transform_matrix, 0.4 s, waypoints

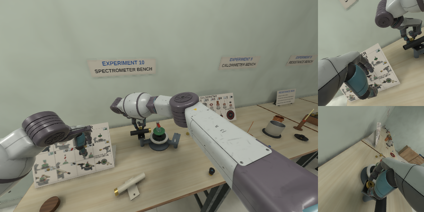R 804 38 1008, -2 -1 -100, 10 -99 0, 7, tips 16 41 154, 28 81 156, 9 55 87. L 563 297 1117, 0 -1 -100, -96 -26 0, 52, tips 21 -22 153, 33 -94 154, 9 -95 154. Base. Head -9 29. Camera 143 -14 1557, 87 -13 -48, -15 -99 0
right matrix: 0.995 0.103 -0.019 0.804 0.102 -0.995 -0.007 0.038 -0.019 0.005 -1.000 1.008; gripper: 0.007; thumb: 0.016 0.041 0.154; index: 0.028 0.081 0.156; middle: 0.009 0.055 0.087
left matrix: 0.263 -0.965 0.003 0.563 -0.965 -0.263 -0.006 0.297 0.006 -0.002 -1.000 1.117; gripper: 0.052; thumb: 0.021 -0.022 0.153; index: 0.033 -0.094 0.154; middle: 0.009 -0.095 0.154
base: 0.000 0.000 0.000
head: -0.150 0.503

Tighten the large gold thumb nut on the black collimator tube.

right matrix: 0.995 0.102 -0.020 0.804 0.102 -0.995 -0.006 0.038 -0.020 0.004 -1.000 1.008; gripper: 0.012; thumb: 0.023 0.036 0.153; index: 0.023 0.086 0.155; middle: 0.009 0.055 0.086
left matrix: 0.263 -0.965 0.004 0.563 -0.965 -0.263 -0.006 0.297 0.007 -0.002 -1.000 1.117; thumb: 0.021 -0.021 0.153
head: -0.152 0.503
